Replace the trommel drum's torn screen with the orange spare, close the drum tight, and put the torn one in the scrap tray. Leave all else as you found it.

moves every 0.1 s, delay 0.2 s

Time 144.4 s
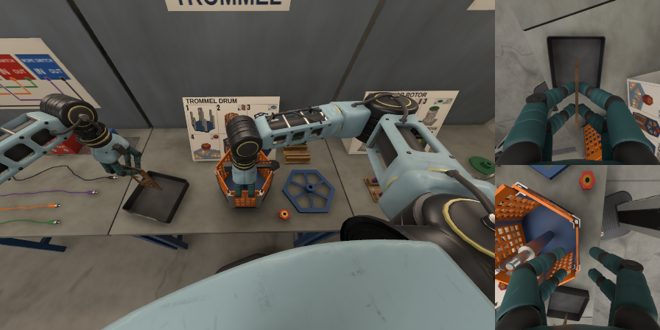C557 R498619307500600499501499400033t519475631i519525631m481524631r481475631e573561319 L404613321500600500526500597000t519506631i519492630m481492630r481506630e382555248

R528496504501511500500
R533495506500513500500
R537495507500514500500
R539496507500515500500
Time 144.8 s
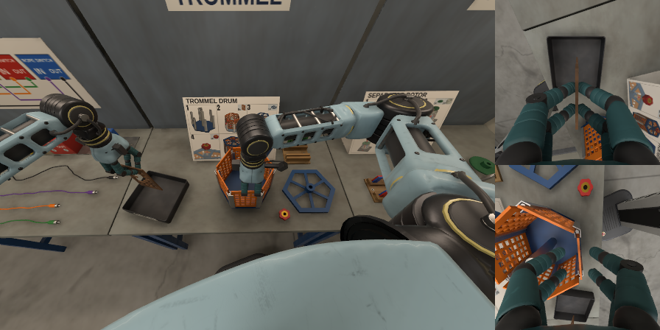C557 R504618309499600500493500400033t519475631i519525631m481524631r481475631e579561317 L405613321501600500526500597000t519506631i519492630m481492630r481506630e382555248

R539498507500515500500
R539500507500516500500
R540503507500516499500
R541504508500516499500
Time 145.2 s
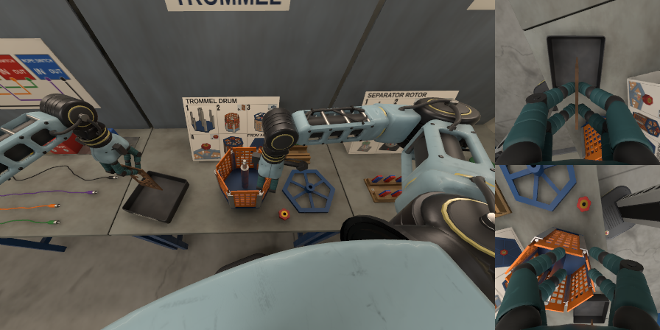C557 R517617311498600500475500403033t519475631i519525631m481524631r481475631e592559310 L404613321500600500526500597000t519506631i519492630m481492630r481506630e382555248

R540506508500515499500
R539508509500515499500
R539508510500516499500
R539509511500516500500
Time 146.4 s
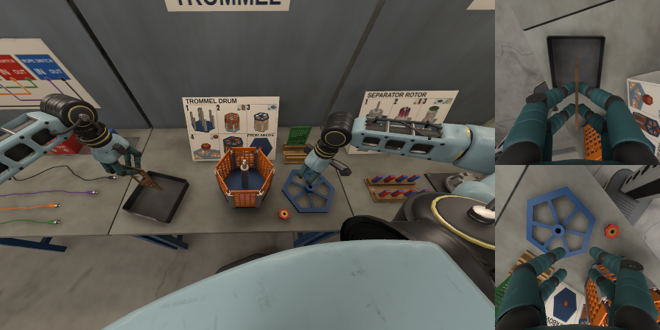C557 R556629323499600500427500431033t519475631i519525631m481524631r481475631e616552282 L404613321500600500526500597000t519506631i519492630m481492630r481506630e382555248

R524530509500512500500
R522531508501510499500
R516532506501508499500
R510532504501505500500
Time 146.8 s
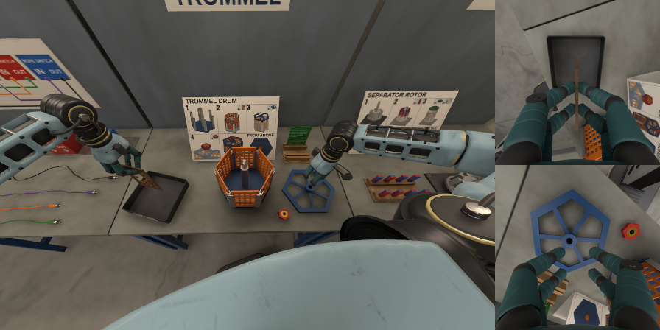C557 R565640327499600500418499443033t519475631i519525631m481524631r481475631e617552281 L404613321500600500526500597000t519506631i519492630m481492630r481506630e382555248

R505529502501503500500
R502524500
R501515499
hold
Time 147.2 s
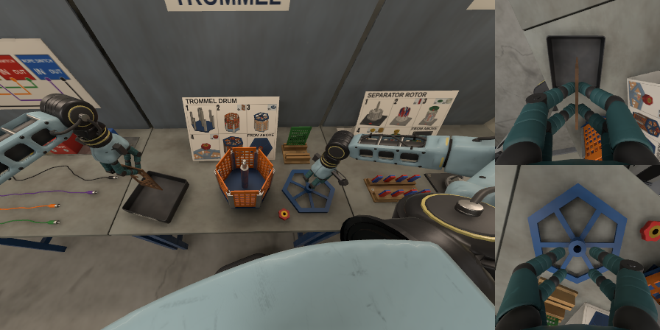C557 R568650329499600500415500448033t519475631i519525631m481524631r481475631e616555283 L404613321500600500526500597000t519506631i519492630m481492630r481506630e382555248

hold
R500499499500500500500
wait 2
R500501499
R500504499
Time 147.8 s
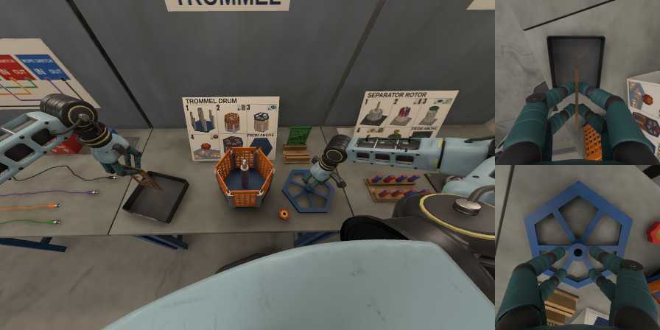C557 R568654329500600500414500448033t519475631i519525631m481524631r481475631e615556285 L404613321500600500526500597000t519506631i519492630m481492630r481506630e382555248

R500508499
R500511499
R499513498500501500500
R499513498
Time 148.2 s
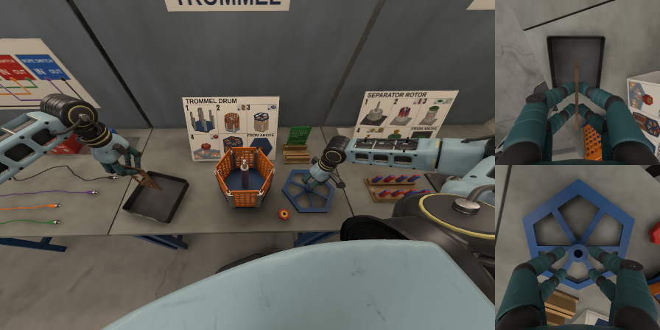C557 R569656329500600501414500449033t519475631i519525631m481524631r481475631e615556285 L404613321500600500526500597000t519506631i519492630m481492630r481506630e382555248

R499512498
R499512498
R499513498
R500514498e495504508
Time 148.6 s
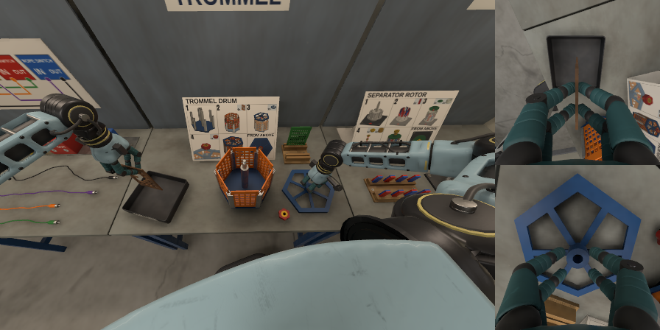C557 R568660329499600500414500449033t519475631i519525631m481524631r481475631e613558287 L404613321500600500526500597000t519506631i519492630m481492630r481506630e382555248

R499512499
R499508500
R500504500
hold
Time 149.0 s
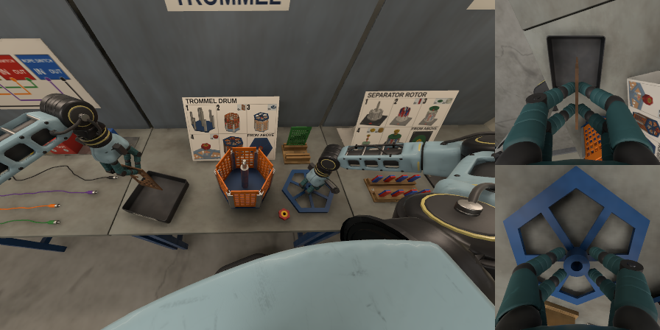C557 R568665329499600500414500449033t519475631i519525631m481524631r481475631e612560289 L404613321500600500526500597000t519506631i519492630m481492630r481506630e382555248

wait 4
R499499499
hold
hold
hold
Rt500504500i500495500m500496500r500505500
hold
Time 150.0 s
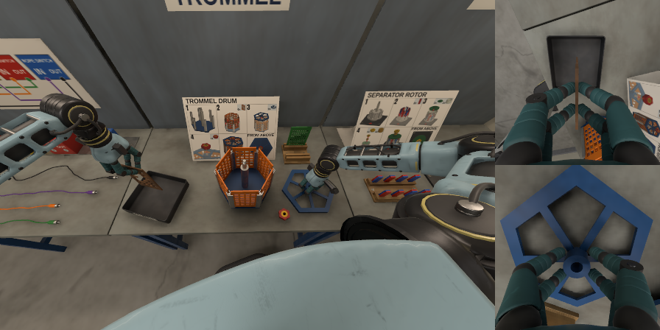C557 R568666329500600500414500449033t519475631i519525631m481524631r481475631e611560290 L404613321500600500526500597000t519506631i519492630m481492630r481506630e382555248

Rt500504500i500495500m500496500r500505500
Rt500504500i500495500m500496500r500505500
Rt500504500i500495500m500496500r500505500
Rt500504500i500495500m500496500r500505500
Rt500499500i500495500m500496500r500501500
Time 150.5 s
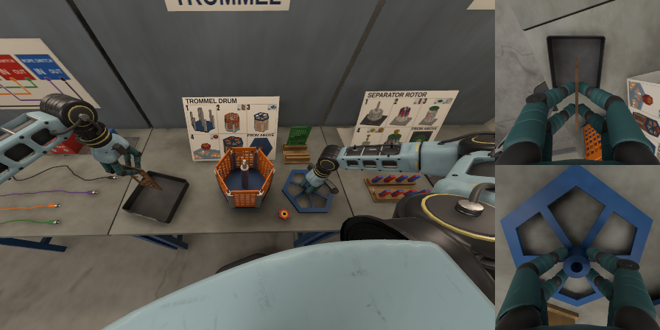C557 R568666329499600500414500449023t519480631i519519631m481520631r481480631e611560290 L404613321500600500526500597000t519506631i519492630m481492630r481506630e382555248

Ri500500499m500496500
Rm500496500r500499500
Rt500505498i500492497m500494498r500508497
Rt500514495i500479491m500482492r500522491
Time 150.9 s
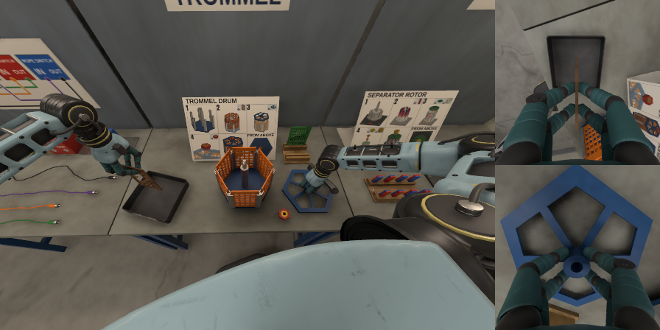C557 R568666329499600500414500449020t519480631i519517631m481516631r481482632e611560290 L404613321500600500526500597000t519506631i519492630m481492630r481506630e382555248

Rt500519493i500472487m500475487r500529486
Rr500527487
Ri500473487m500476487
Ri500473485m500475486r500527486
Rt499516493i500472485
Rm500474486r500528485
Ri500471484
Rt499517493m500473485r500529484
Rt499517492i500470482m500473484r500530483
Rt499518492i500469482m500472484
Rm500472483r500531482
Ri500468481m500471483
Rt499519491i500468480m500471482r500532481
Ri500467480m500470482
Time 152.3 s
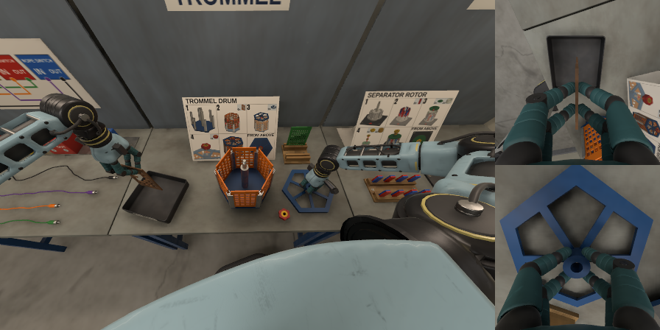C557 R568666329499600500414500449012t519485630i519513630m481512630r481485631e611560290 L404613321500600500526500597000t519506631i519492630m481492630r481506630e382555248

Rt499520490i500466479m500470481r500533480
Ri500466478m500469480r500534479
Rt499521490i500465478
hold
Lt500486493i500524486m500523486r500480489
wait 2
R500497499
R499496499
R499491499
R499486499
R499479499
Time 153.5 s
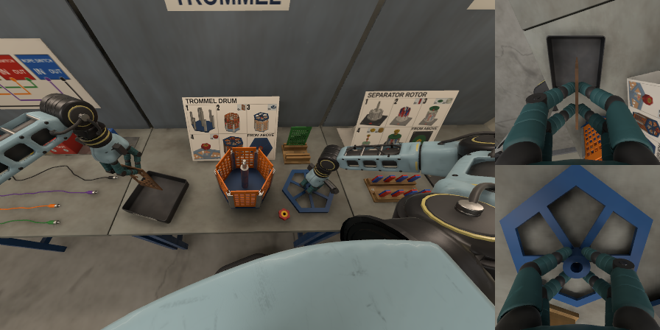C557 R568666329500600500414500449012t519485630i519513630m481512630r481485631e611560290 L404613321500600500526500597000t519506631i519492630m481492630r481506630e382555248

R500472500
R499468499
R499465498
R498465498
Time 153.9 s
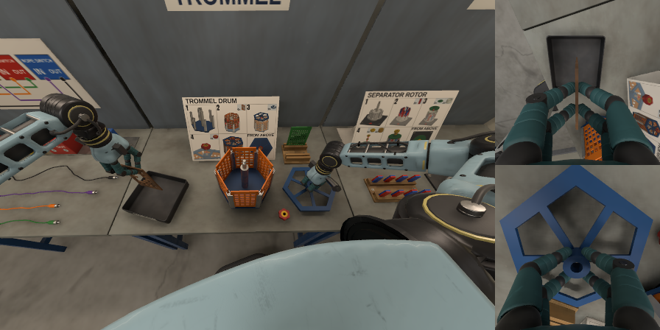C557 R568660329499600501414500449012t519485630i519513630m481512630r481485631e613558287 L404613321500600500526500597000t519506631i519492630m481492630r481506630e382555248

R498465499
R498465499
R497465499
R497465499
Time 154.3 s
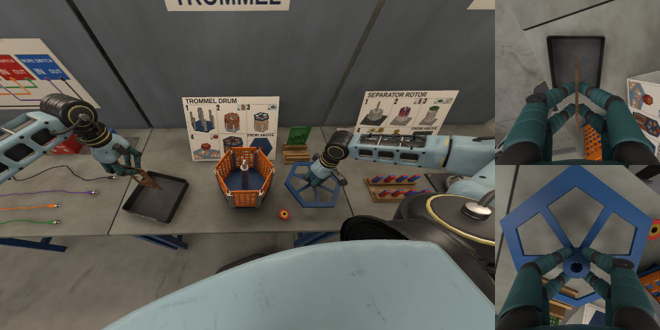C557 R567648329499600501414500449012t519485630i519513630m481512630r481485631e616554283 L404613321500600500526500597000t519506631i519492630m481492630r481506630e382555248

R498465499
R499465499
R499465499t499520490i501465477m501469480r501534478
R499465498
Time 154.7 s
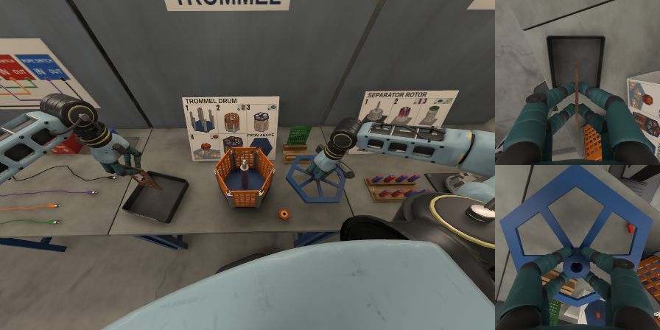C557 R567636329499600501414500449012t519485630i519513630m481512630r481485631e618551279 L404613321500600500526500597000t519506631i519492630m481492630r481506630e382555248

R498465498
R497466499
R495467500
R491470501
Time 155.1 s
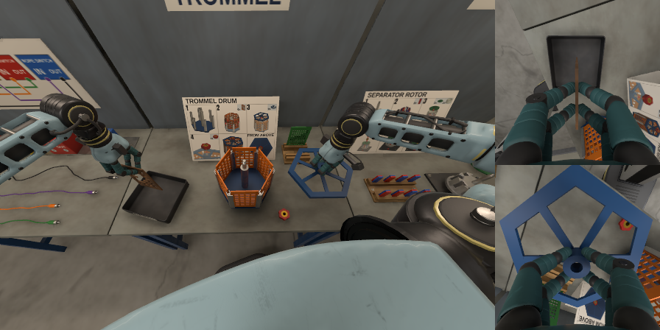C557 R566624329499600501414500449012t519485629i519513630m481512630r481485630e619549275 L404613321500600500526500597000t519506631i519492630m481492630r481506630e382555248

R486473501
R481477501
R476480500i501465477m501469481r501534479
R473482501
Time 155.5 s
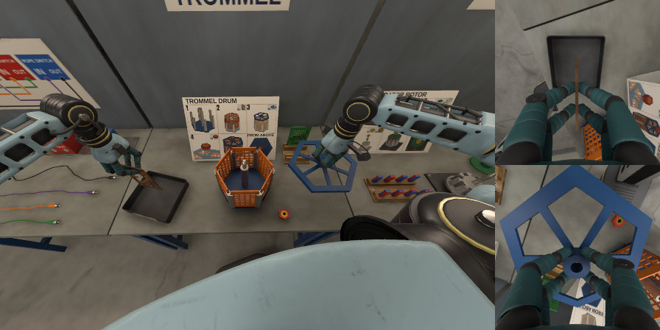C557 R564614329499600501414500449012t519485629i519513630m481512630r481485630e619549276 L404613321500600500526500597000t519506631i519492630m481492630r481506630e382555248

R471484500
R470485501
R469485501
R467488500t499520491i501465476m501469481r501534479
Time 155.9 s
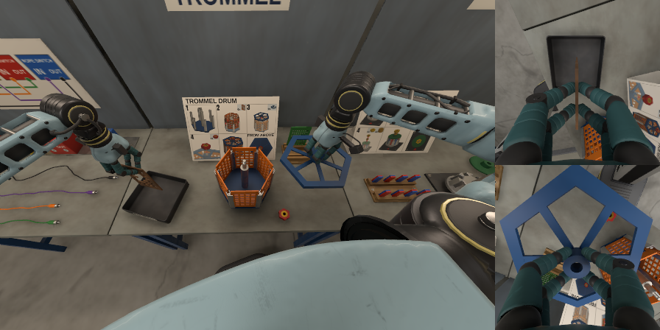C557 R555607330500600500414500449012t519485629i519513630m481512630r481485630e616550283 L404613321500600500526500597000t519506631i519492630m481492630r481506630e382555248

R466491499e481501529 Le500500501
R466495498
R467497498
R466499498i501465476m501469481r501534479
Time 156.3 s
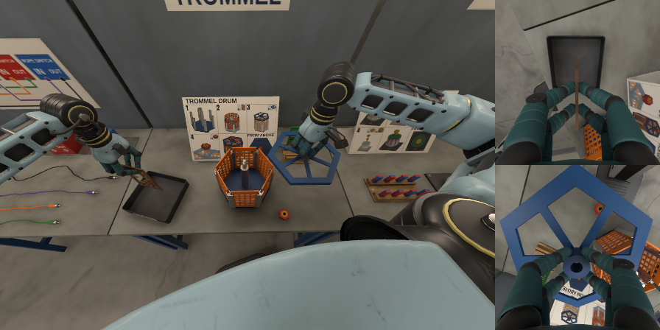C557 R544603330500600500414500449012t519485630i519513630m481512630r481485630e611552292 L404613321500600500526500597000t519506631i519492630m481492630r481506630e382555248

R466499498i501465476m501469481r501534479
R466499498i501465476m501469481r501534479
R466499498i501465476m501469481r501534479
R466499499i501465476m501469481r501534479
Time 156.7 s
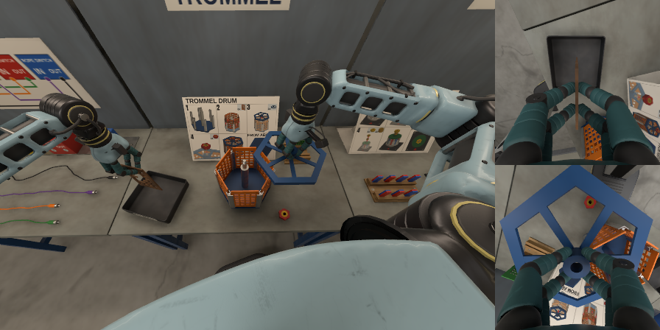C557 R532603330500600500414500449012t519485630i519513630m481512630r481485630e603552302 L404613321500600500526500597000t519506631i519492630m481492630r481506630e382555248

R466498499i501465476m501469481r501534479
R466498499i501465476m501469481r501534479
R467499499i501465476m501469481r501534479
R466499500i501465476m501469481r501534479
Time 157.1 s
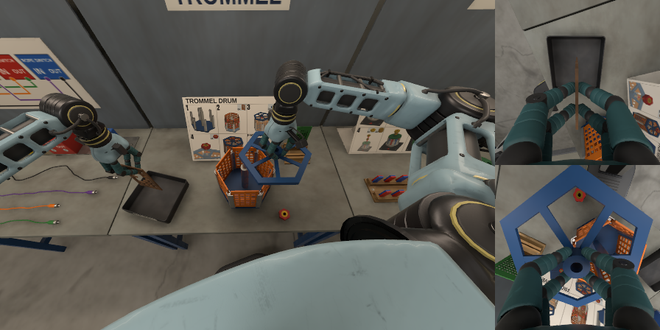C557 R520603330500600500414500449012t519485630i519513630m481512630r481485630e594553310 L404613321500600500526500597000t519506631i519492630m481492630r481506630e382555248

R466499500i501465476m502469481r501534479
R467499499i501465476m502469481r502534479
R469500498i501465476m502469481r502534479
R473499498i501465476m502469481r502534479
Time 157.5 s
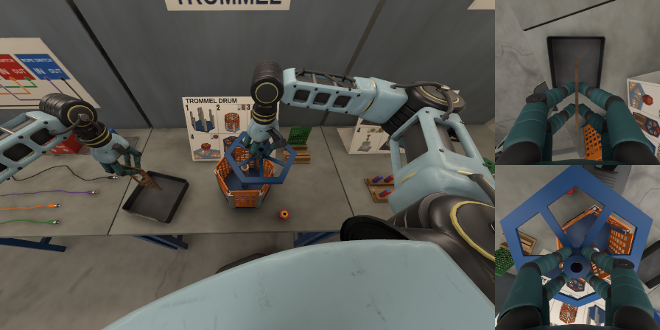C557 R508603331500600500414500449012t519485630i519513630m481512630r481485630e583554316 L404613321500600500526500597000t519506631i519492630m481492630r481506630e382555248

R479498499i501465476m502469481r502534479e479497507
R487497499i502465476m502469481r502534479
Ri502465476m502469481r502534479
Ri502465476m502469481r502534479
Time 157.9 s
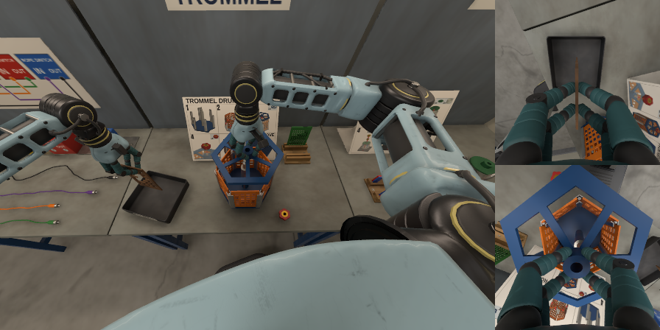C557 R499604331500600500414500449012t519485630i519513630m481512630r481485630e574555320 L405613321500600500526500597000t519506631i519492630m481492630r481506630e382555248

Ri502464475m502469481r502534479
Ri502464475m502469481r502534479
Ri502464475m502469481r502534479
Ri502464475m502469481r502534479
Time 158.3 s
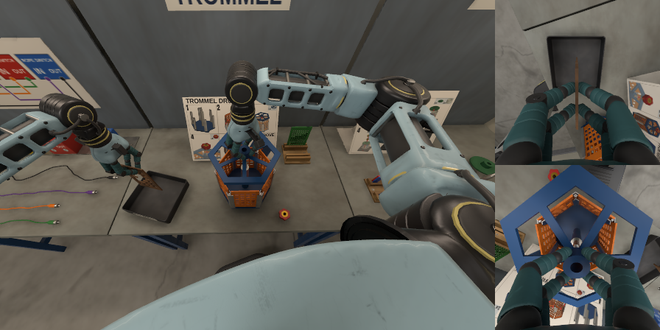C557 R496603331500600500414500449012t519485630i519513630m481512630r481485630e572554320 L405613321500600500526500597000t519506631i519492630m481492630r481506630e382555248

Ri502464475m502469481r502534479
R502498499i502464475m502469481r502534479 Lm500522487r500479488
Ri502464475m502470481r502534479
Ri502464475m502470481r502534479
Ri502464475m502470481r502534479
Ri502464475m502470481r502534479
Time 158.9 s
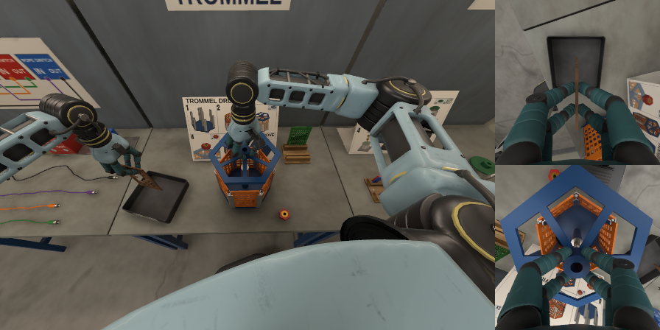C557 R497603331500600500414500449012t519485630i519513630m481512630r481485630e573554320 L404613321500600500526500597000t519506631i519492630m481492630r481506630e382555248

Rt498520491i502464475m502470481r502534479
R500500499i502464475m502470481r502534479
R500502500i502464475m502470481r502534479
R500504501i502464475m502469481r502534479
R500505500i502464475m502469481r502534479
R501505500i502464475m502470481r502534479
R501505499i502464475m502470481r502534479
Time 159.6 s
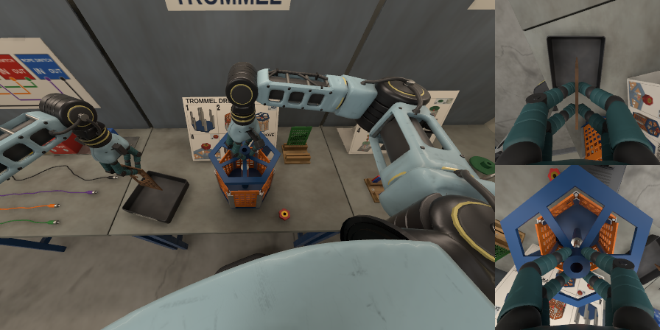C557 R496604331500600500414500449012t519484630i519513630m481512630r481485630e573555320 L404613321500600500526500597000t519506631i519492630m481492630r481506630e382555248

R501505500i502464475m502470481r502534479
R500506499i502464475m502470482r502534479
R500505499i502464475m502470482r502534479
R500504499i502464475m502470482r502534479
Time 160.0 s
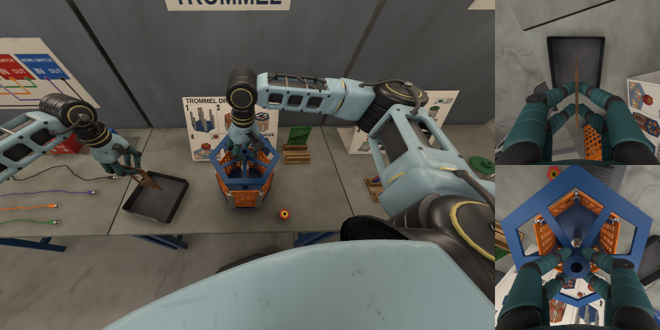C557 R496607332500600500414500449012t519484630i519513630m481512630r481485630e573556320 L405613321500600500526500597000t519506631i519492630m481492630r481506630e382555248

R500503499i502464475m502470482r502534479
R501502499i502464475m502470482r502534479
R501502499i502464475m502470482r502534479
R501502499i502464475m502470482r502534479
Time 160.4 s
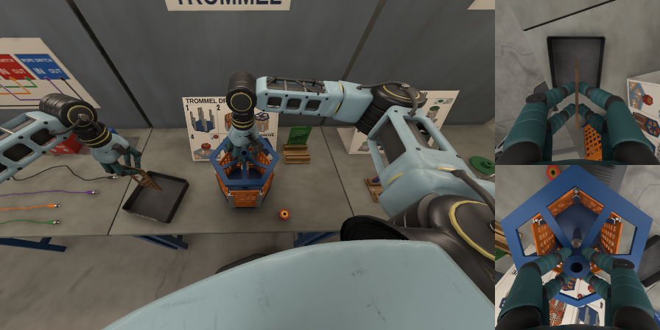C557 R496609332500600500414500449012t519484630i519513630m481512630r481485630e572557320 L404613321500600500526500597000t519506631i519492630m481492630r481506630e382555248

R500502499i502464474m502470481r502534479
R500502499i502464474m502470481r502534479
R500501499i502464475m502470482r502534479
R501501499i502464475m502470482r502534479
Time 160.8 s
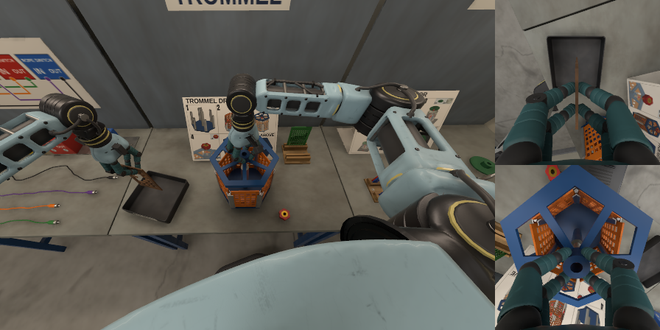C557 R496610332500600500414500449012t519484630i519513630m481512630r481485630e572557320 L404613321500600500526500597000t519506631i519492630m481492630r481506630e382555248

R501501499i502464475m502470482r502534479
R501501498i502464475m502470482r502534479
R501502498i502464475m502470482r502534479
R500504498i502464475m502470482r502534479
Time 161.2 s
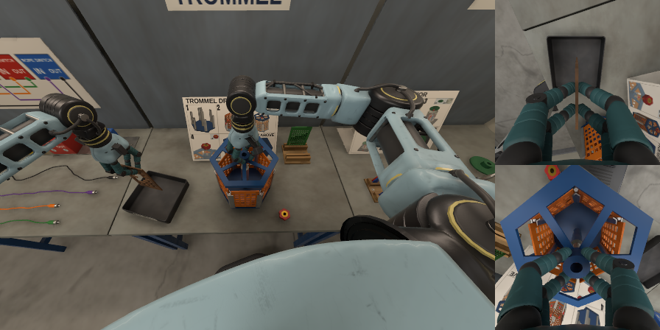C557 R496612332500600500414500449012t519484630i519513630m481512630r481485630e572558320 L405613321500600500526500597000t519506631i519492630m481492630r481506630e382555248

R500505499i502464475m502470482r502534479
R501506499i502464474m502470482r502534479
R502506499i502464474m502470482r502534479
R502506499i502464474m502470482r502534479
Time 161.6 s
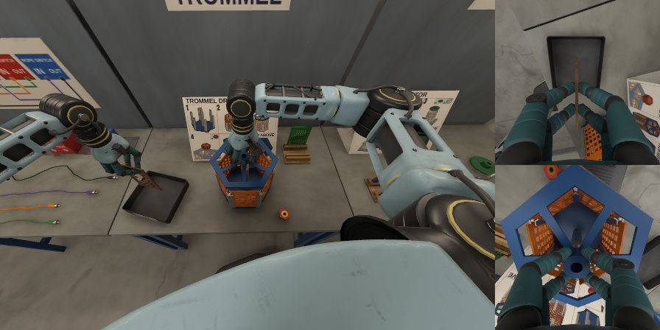C557 R496613332500600500414500449012t519484630i519513630m481512630r481485630e572558320 L404613321500600500526500597000t519506631i519492630m481492630r481506630e382555248

R501506499i502464474m502470482r502534479
R500506499i502464474m502470482r502534479
R499506499i502464474m502470482r502534479
R500506499i502464474m502470482r502534479
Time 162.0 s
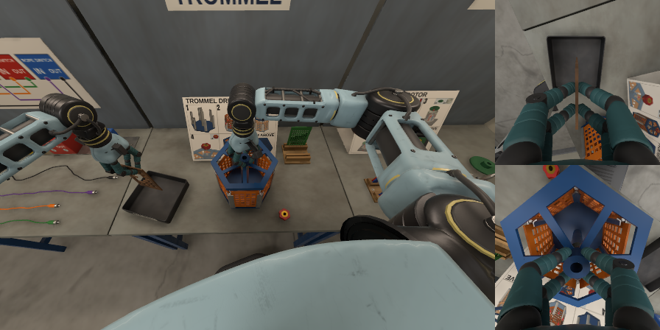C557 R496616332500600500414500449012t519484630i519513630m481512630r481485630e572559319 L404613321500600500526500597000t519506631i519492630m481492630r481506630e382555248

R500498499i502464475m502470482r502534479
R500496500i502464475m502470482r502534479
Ri502464475m502470482r502534479
Ri502464475m502470482r502534479
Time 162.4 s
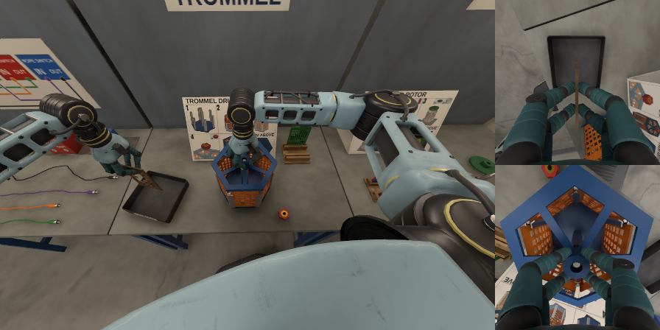C557 R496618332500600500414500449012t519484630i519513630m481512630r481485630e572560320 L404613321500600500526500597000t519506631i519492630m481492630r481506630e382555248

Ri502464474m502470482r502534479
Ri502464474m502470482r502534479
Ri502464475m502470482r502534479
R501498498501500500500i502464475m502470482r502534479
Ri502464474m502470482r502534479
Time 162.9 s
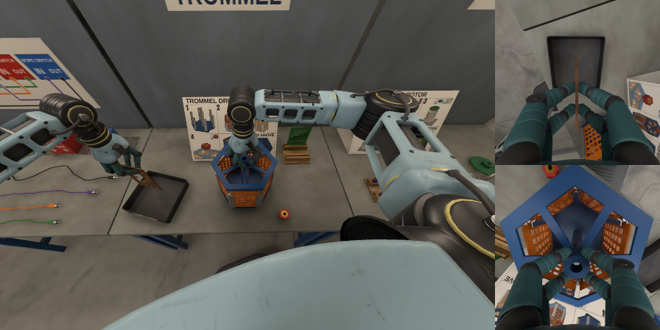C557 R496617332500600500414500449012t519484630i519513630m481512630r481485630e572560320 L404613321500600500526500597000t519506631i519492630m481492630r481506630e382555248

R501498498501501500500i502464474m502470482r502534479
R501499498i502464474m502470482r502534479
Ri502464474m502470482r502534479
R501500498i502464474m502470482r502534479
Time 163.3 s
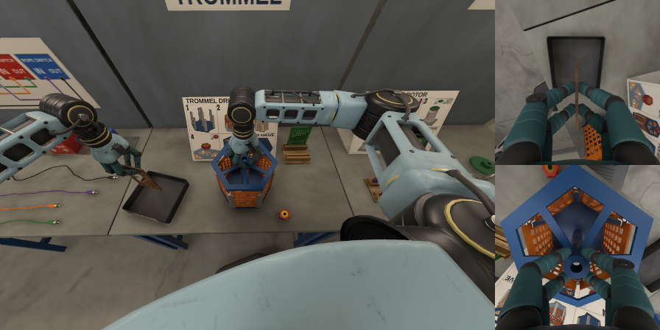C557 R496617332500600501414500450012t519484630i519513630m481512630r481485630e572560319 L405613321500600500526500597000t519506631i519492630m481492630r481506630e382555248

R502500498i502464474m502470482r502534479
R502501498i502464474m502470482r502534479
Ri502464474m502470482r502534479
R501501499i502464474m502470482r502534479
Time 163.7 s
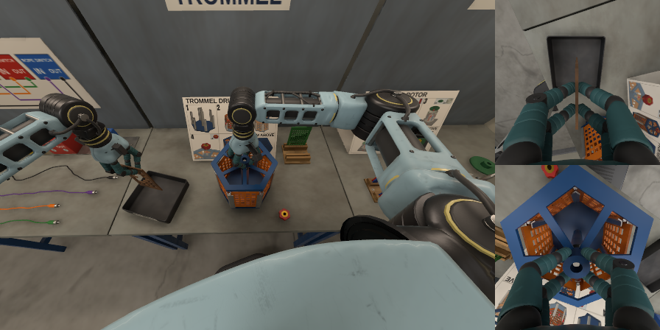C557 R496617331500600501413500450012t519484630i519513630m481512630r481485630e573560319 L404613321500600500526500597000t519506631i519492630m481492630r481506630e382555248

R501501499i502464474m502470482r502534479
R501501499i502464474m502470482r502534479
R500500499i502464474m502470482r502534479
R500500499i502464474m502470482r502534479
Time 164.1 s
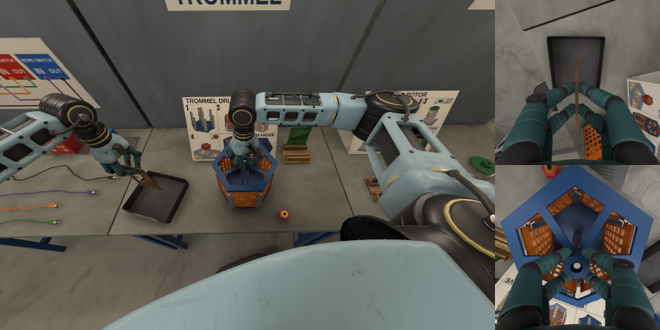C557 R497618331500600501413500450012t519484630i519513630m481512630r481485630e573560319 L404613321500600500526500597000t519506631i519492630m481492630r481506630e382555248

R500500499i502464474m502470482r502534479
R501500499i502464474m502470482r502534479
R501500499i502464474m502470482r502534479
R501500498i502464474m502470482r502534479
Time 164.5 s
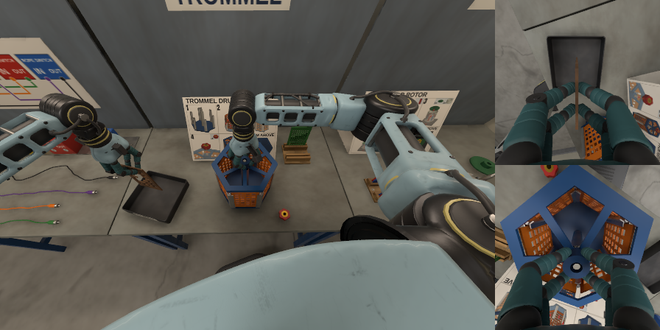C557 R496619331500600501413500450012t519484630i519513630m481512630r481485630e573561319 L405613321500600500526500597000t519506631i519492630m481492630r481506630e382555248

R501500498i502464474m502470482r502534479
R500500498i502464474m502470482r502534479
R500500499i502464474m502470482r502534479
R500500499i502464474m502470482r502534479
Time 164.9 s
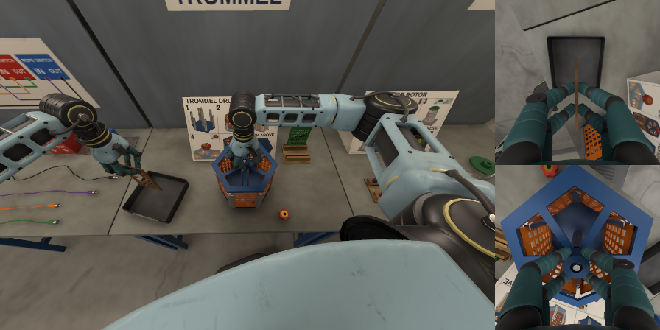C557 R497620331500600501413500450012t519484630i519513630m481512630r481485630e573561319 L404613321500600500526500597000t519506631i519492630m481492630r481506630e382555248

R501500499i502464474m502470482r502534479
R501501499i502464474m502470482r502534479
R501501499i502464474m502470482r502534479
R501501499i502464474m502470482r502534479
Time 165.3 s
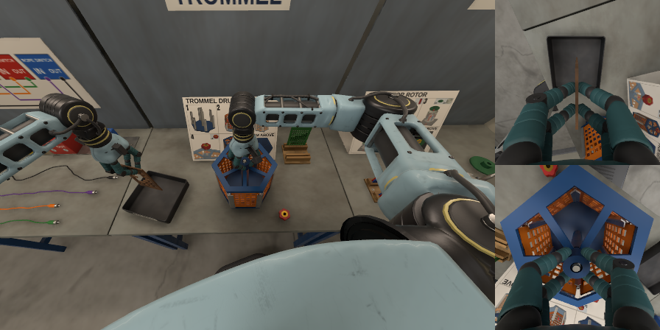C557 R496620331500600501413500450012t519484630i519513630m481512630r481485630e573561319 L405613321500600500526500597000t519506631i519492630m481492630r481506630e382555248

R500501499i502464474m502470482r502534479
R500501499i502464474m502470482r502534479 Li500524485m500522488
Ri502464474m502470482r502534479
R500500499i502464474m502470482r502534479
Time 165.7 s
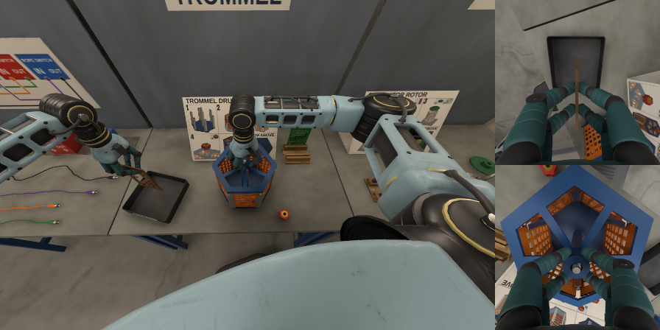C557 R496621331500600501413500450012t519484630i519513630m481512630r481485630e572562319 L404613321500600500526500597000t519506631i519492630m481492630r481506630e382555248

R500500499i502464474m502470482r502534479
R500501499i502464474m502470482r502534479
Ri502464474m502470483r502534479
R500501499i502464474m502470483r502534479
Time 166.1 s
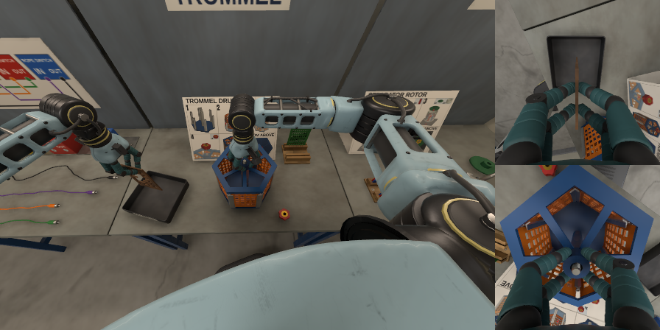C557 R496622331500600501413500450012t519484630i519513630m481512630r481485630e572562319 L404613321500600500526500597000t519506631i519492630m481492630r481506630e382555248

Ri502464474m502470482r502534479
R500500500i502464474m502470482r502534479
R500500500i502464474m502470482r502534479
R500501500i502464474m502470482r502534479
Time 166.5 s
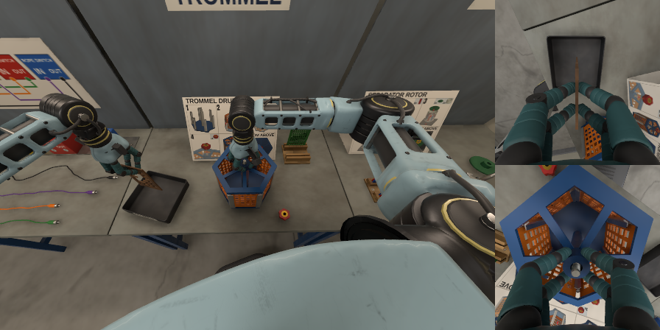C557 R496623331500600501413500450012t519484630i519513630m481512630r481485630e572562319 L404613321500600500526500597000t519506631i519492630m481492630r481506630e382555248

Ri502464474m502470482r502534479
R501501499i502464474m502470482r502534479
Ri502464474m502470482r502534479
R501502499i502464474m502470482r502534479
Ri502464474m502470482r502534479
R501498499i502464474m502470482r502534479
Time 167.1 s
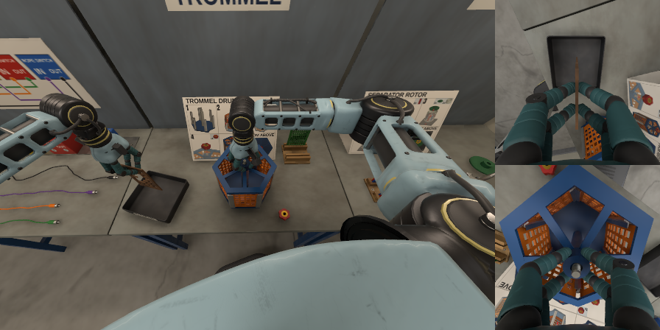C557 R496623332500600501413500450012t519484630i519513630m481512630r481485630e572563319 L404613321500600500526500597000t519506631i519492630m481492630r481506630e382555248

Ri502464474m502470482r502534479
Ri502464474m502470482r502534479
Ri502464474m502470482r502534479
Ri502464474m502470482r502534479
Ri502464474m502470482r502534479
Rt499519491i502465475m502471483r502533480
R501500499t499509497i501481491m501485494r501517493
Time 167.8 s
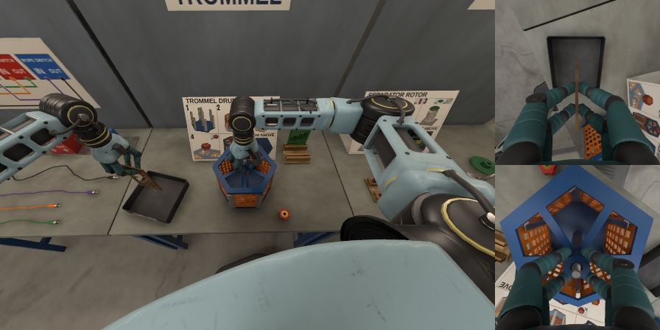C557 R496623331500600501413500450012t519484630i519513630m481512630r481485630e572563319 L404613321500600500526500597000t519506631i519492630m481492630r481506630e382555248

R501501499t500499500i500501500m500501500r500499500
Rt500498500i500502500m500502500r500498500
Rt500496500i500504500m500504500r500496500
Rt500488500i500513500m500514500r500488500
Rt500484501i500517501m500518500r500485500
Rt500489501
